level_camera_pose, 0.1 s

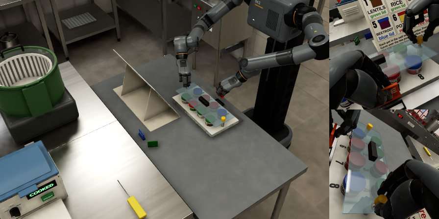R 83 1249 1540, 1 100 -7, 8 -7 -99, 12, tips 17 32 123, 25 62 125, 6 59 124, -14 43 56. L 264 1254 1470, -25 92 30, 86 7 51, 0, tips 17 -38 123, 24 -55 125, 6 -54 125, -14 -43 56. Base. Camera 1349, -2 68 73, 100 3 0
R521812635501600493508493401012t500500500i500500500m500500500r500500500 L566813617475592530586507551000t500500500i500500500m500500500r500500500 B500500500

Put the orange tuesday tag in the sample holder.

R521812635501600493508493401000t502516495i499490497m500493497r500499500 Lt502485494i499509496m500508496
